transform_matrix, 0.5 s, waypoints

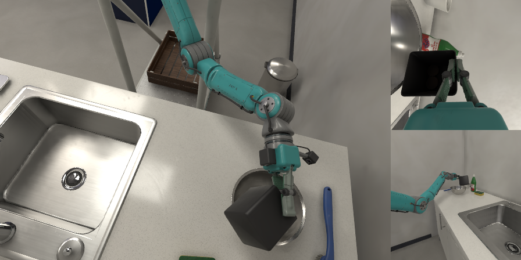R 1050 581 1110, 96 24 -16, 7 33 94, 2. Camera 1176 385 1575, -48 -8 -87, -26 96 6
matrix: -0.283 0.071 0.957 1.050 0.910 0.334 0.244 0.581 -0.302 0.940 -0.159 1.110; gripper: 0.002

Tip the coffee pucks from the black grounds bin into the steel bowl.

matrix: -0.233 -0.106 0.967 1.030 0.751 0.612 0.248 0.614 -0.618 0.784 -0.063 1.084; gripper: 0.000
